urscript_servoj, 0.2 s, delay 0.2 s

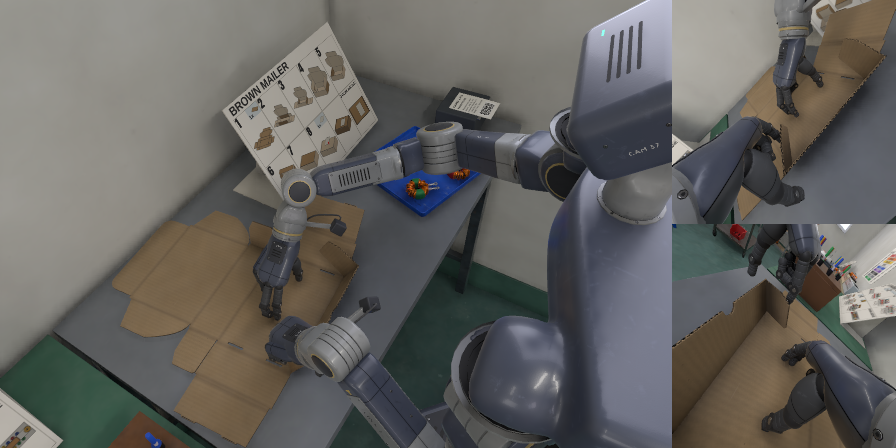R joints 17 65 -79 61 93 -63 -57, 527 24 16, 1 2 -100, -1 100 2, 88, tips 15 -5 124, 24 98 126, 6 99 125, -10 40 66, -22 39 59. L joints 57 8 -65 126 11 -89 -1, 411 146 65, 4 -1 -100, -96 26 -4, 50, tips 15 -2 124, 15 -90 126, 6 -43 74, -10 -41 66, -22 -39 60. Torso joints 560. Base. Camera 105 477 922, 35 -56 -75, -88 -47 -6
servoj([0.2911, 1.1272, -1.3742, 1.0582, 1.6294, -1.0961, -0.9990]) # right
rq_move(22) # right
set_thumb([0.015, -0.005, 0.124]) # right
set_index([0.024, 0.098, 0.126]) # right
set_middle([0.006, 0.099, 0.125]) # right
set_ring([-0.010, 0.040, 0.066]) # right
set_little([-0.022, 0.039, 0.059]) # right
servoj([0.9973, 0.1473, -1.1312, 2.1904, 0.1901, -1.5579, -0.0186]) # left
rq_move(123) # left
set_thumb([0.015, -0.002, 0.124]) # left
set_index([0.015, -0.090, 0.126]) # left
set_middle([0.006, -0.043, 0.074]) # left
set_ring([-0.010, -0.041, 0.066]) # left
set_little([-0.022, -0.039, 0.060]) # left
set_torso([0.560])
set_base([0.000, 0.000, 0.0000])

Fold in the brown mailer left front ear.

servoj([0.2700, 1.1102, -1.3861, 1.0175, 1.6211, -1.0854, -1.0106]) # right
rq_move(31) # right
set_thumb([0.016, 0.003, 0.125]) # right
set_middle([0.002, 0.108, 0.127]) # right
set_little([-0.021, 0.039, 0.059]) # right
servoj([0.9776, 0.1627, -1.1339, 2.1713, 0.1809, -1.5439, 0.0105]) # left
rq_move(140) # left
set_thumb([0.015, -0.007, 0.119]) # left
set_index([0.015, -0.086, 0.120]) # left
set_ring([-0.010, -0.041, 0.067]) # left
set_little([-0.021, -0.039, 0.060]) # left
set_torso([0.559])
